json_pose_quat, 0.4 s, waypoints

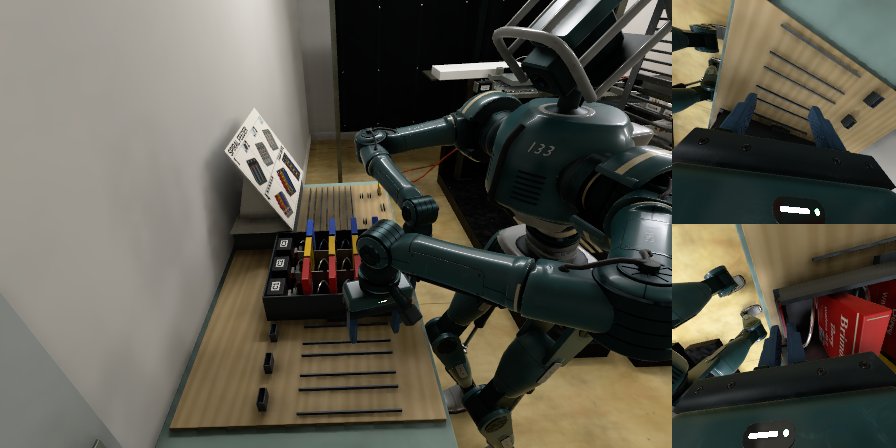R 351 14 72, 6 0 -100, 98 -21 6, 10. L 497 186 148, 3 -6 -100, 100 4 3, 72. Base. Camera 640 605 678, -16 -82 -55, -97 22 -5
{"right": {"position": [0.351, 0.014, 0.072], "rotation": [0.019, 0.776, 0.630, 0.020], "gripper": 0.010}, "left": {"position": [0.497, 0.186, 0.148], "rotation": [0.030, 0.693, 0.720, -0.011], "gripper": 0.072}, "base": [0.000, 0.000, 0.000]}

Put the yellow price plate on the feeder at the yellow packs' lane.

{"right": {"position": [0.341, -0.030, 0.120], "rotation": [0.020, 0.776, 0.630, 0.022]}, "left": {"rotation": [0.037, 0.694, 0.719, -0.015]}}
